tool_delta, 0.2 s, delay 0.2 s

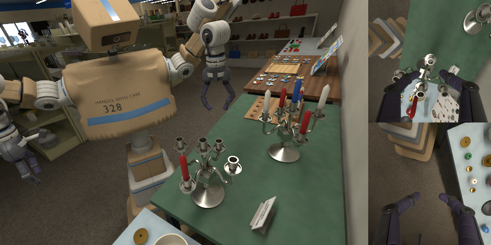R -513 377 386, 0 100 0, 55 0 -83, 38, tips 0 -28 146, 0 27 147. L 83 301 571, 0 100 -1, 97 0 -25, 40, tips 0 29 146, 0 -28 147. Base. Camera 637, -6 53 85, 99 12 0

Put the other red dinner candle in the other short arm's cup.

R500500500500500500500t500500500i500500499 L548518501501500526501t500500500i500500500
